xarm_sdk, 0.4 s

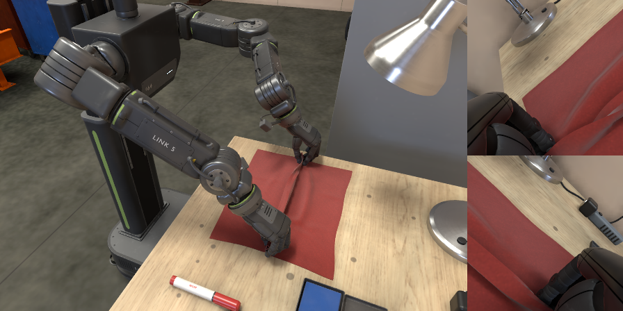R 620 -383 13, 0 0 -100, 100 2 0, 1, tips 12 30 105, 18 43 106, 3 44 105, -10 38 103, -23 40 92. L 617 -107 13, 1 0 -100, -100 -3 -1, 1, tips 12 -29 106, 18 -42 105, 3 -42 106, -11 -38 103, -23 -40 92. Camera 721 -781 569, -32 71 -63, 92 39 -3
right.set_servo_cartesian([619.7, -382.6, 12.9, 179.9, -0.1, 91.2])
right.set_gripper_position(10)
right.move_thumb(12.3, 29.9, 105.0)
right.move_index(17.9, 42.7, 105.5)
right.move_middle(3.4, 44.3, 105.3)
right.move_ring(-10.4, 38.5, 102.5)
right.move_little(-22.8, 39.8, 92.0)
left.set_servo_cartesian([616.9, -107.4, 13.4, -179.7, -0.1, -88.5])
left.set_gripper_position(6)
left.move_thumb(12.3, -28.6, 105.6)
left.move_index(17.6, -42.1, 105.2)
left.move_middle(3.2, -41.5, 105.7)
left.move_ring(-10.9, -37.8, 102.6)
left.move_little(-23.4, -39.8, 91.9)

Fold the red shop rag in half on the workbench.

right.set_servo_cartesian([620.8, -382.9, 9.7, 180.0, -0.1, 91.2])
right.set_gripper_position(0)
right.move_thumb(13.2, 38.8, 103.6)
right.move_index(17.5, 39.7, 105.2)
right.move_middle(3.2, 41.0, 105.0)
right.move_ring(-10.4, 38.3, 102.5)
right.move_little(-22.7, 39.7, 92.0)
left.set_servo_cartesian([617.9, -107.3, 9.7, -179.7, 0.0, -88.5])
left.set_gripper_position(0)
left.move_thumb(14.4, -50.2, 97.4)
left.move_index(16.9, -31.0, 100.5)
left.move_middle(4.2, -35.4, 102.6)
left.move_ring(-10.9, -37.7, 102.5)
left.move_little(-23.2, -39.7, 91.9)
